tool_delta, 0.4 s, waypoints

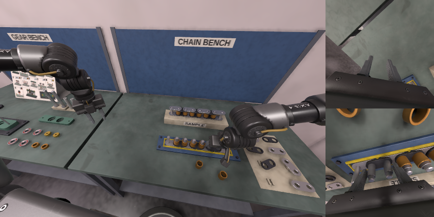R 272 512 298, 6 92 39, -99 0 14, 72. L -318 392 370, 0 100 0, 86 0 52, 39. Base. Camera 563, 0 66 75, 100 0 0

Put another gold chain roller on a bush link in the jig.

R496500490500500500500 L500500500499500499500 B500500500
